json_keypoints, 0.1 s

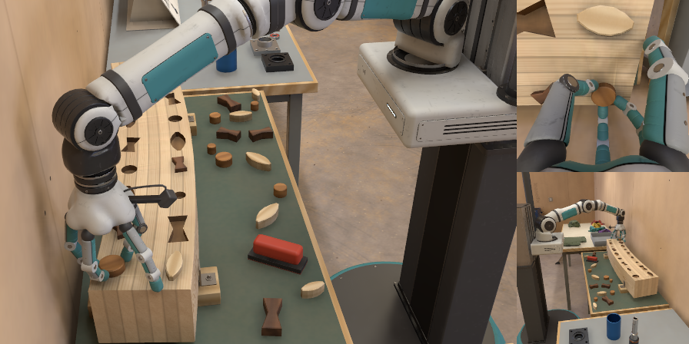R 695 378 162, 0 0 -100, 86 50 0, 34, tips 0 -25 146, 89 -29 145, 16 21 146, -14 20 147, -100 -32 140. Base. Camera 580 1144 826, -13 -82 -56, -99 15 0
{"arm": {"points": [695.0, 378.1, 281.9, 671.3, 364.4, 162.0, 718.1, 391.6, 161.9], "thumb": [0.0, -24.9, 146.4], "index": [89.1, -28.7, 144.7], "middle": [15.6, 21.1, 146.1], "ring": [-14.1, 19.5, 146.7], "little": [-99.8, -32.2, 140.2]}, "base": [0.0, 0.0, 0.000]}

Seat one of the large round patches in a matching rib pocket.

{"arm": {"points": [694.1, 377.6, 280.6, 676.7, 367.5, 160.7, 710.7, 387.3, 160.5], "thumb": [0.0, -12.6, 140.3], "index": [89.2, -28.7, 144.7], "middle": [10.3, 12.9, 141.9], "ring": [-7.1, 8.6, 141.7], "little": [-100.1, -32.3, 140.1]}}
